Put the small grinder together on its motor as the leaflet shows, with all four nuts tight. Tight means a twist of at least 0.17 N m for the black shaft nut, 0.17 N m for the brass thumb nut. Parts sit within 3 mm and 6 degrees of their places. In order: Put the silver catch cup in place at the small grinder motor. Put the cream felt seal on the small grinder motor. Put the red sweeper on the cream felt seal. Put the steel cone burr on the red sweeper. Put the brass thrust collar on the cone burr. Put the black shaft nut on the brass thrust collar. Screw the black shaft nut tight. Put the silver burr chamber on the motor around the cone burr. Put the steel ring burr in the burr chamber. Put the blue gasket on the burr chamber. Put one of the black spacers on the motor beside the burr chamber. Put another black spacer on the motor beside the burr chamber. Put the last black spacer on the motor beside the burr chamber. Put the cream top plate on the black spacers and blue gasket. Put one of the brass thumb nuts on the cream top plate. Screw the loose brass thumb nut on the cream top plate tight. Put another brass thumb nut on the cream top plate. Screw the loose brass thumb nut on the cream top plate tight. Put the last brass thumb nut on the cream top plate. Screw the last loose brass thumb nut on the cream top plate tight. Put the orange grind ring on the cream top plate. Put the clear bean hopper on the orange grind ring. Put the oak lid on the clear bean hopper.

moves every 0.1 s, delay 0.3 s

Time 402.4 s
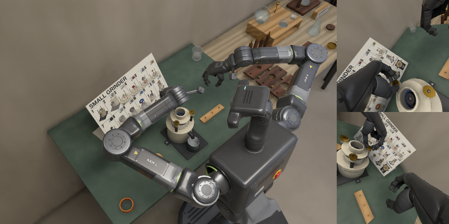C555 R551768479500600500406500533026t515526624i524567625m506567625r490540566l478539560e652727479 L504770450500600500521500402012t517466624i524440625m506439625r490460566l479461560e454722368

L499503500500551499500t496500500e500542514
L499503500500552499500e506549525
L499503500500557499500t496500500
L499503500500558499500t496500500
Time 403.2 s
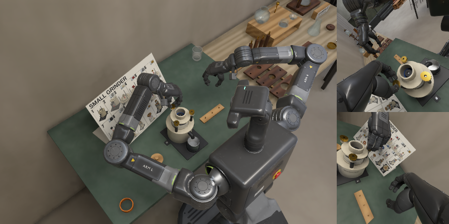C555 R551768479500600500406500533026t515526624i524567625m506567625r490540566l478539560e652728479 L504770450499600500407499464012t516466624i524440625m506440625r490460566l479461560e454744375

L500498498501446499500t501500500e491478476
L500498499501447500500t503500500
L500499499500446499500e502483501
L500499499500445500500t502500500
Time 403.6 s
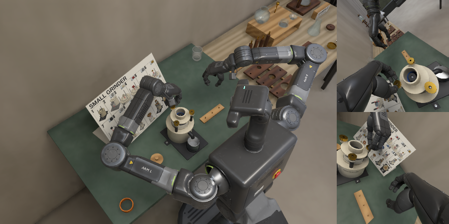C555 R551768479500600500406500533026t515526624i524567625m506567625r490540566l478539560e652728479 L503770450499600499432499426012t511467624i524440625m506440625r490460566l479461560e451741368

L500499499501443500500
L499498500501440500500
L499498499500437500500
L500499499499434500500e536466546
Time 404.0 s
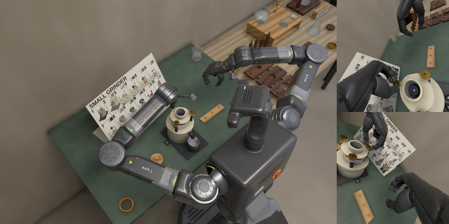C555 R551768479500600500406500534026t515526624i524567625m506567625r490540566l478540560e652728479 L503770450500600499497499400012t514467624i524440625m506440625r490460566l479461560e451733367

L501499498499434501500e546444540
L499500498500464502500e532449517
L499504498500511501500
L499506498499549500500
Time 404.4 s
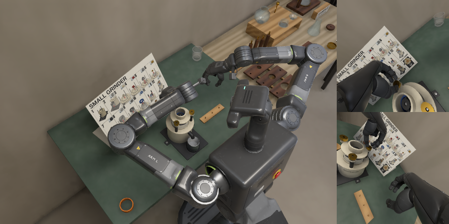C555 R551768479500600500406500533026t515526624i524567625m506567625r490540566l478540560e652727479 L503770450501600500572499430012t515467624i524440625m506440625r490460566l479461560e460725381

L499504497499564499500
L499503498500564500500
L500503499500559500500t498500500
L500503499500555500500t497500500e481524471
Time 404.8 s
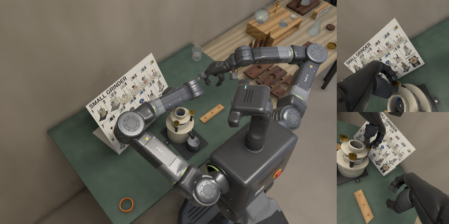C555 R552768479499600499406500534026t515526624i524567625m506567625r490540566l478539560e652728479 L503770450500600500581500441012t515467624i524440625m506440625r490460566l479461560e463714380

L499503499500552500500
L499503499501551499500t497500500
L499503500501550499500t496500500
L499503500500550499500e499541512
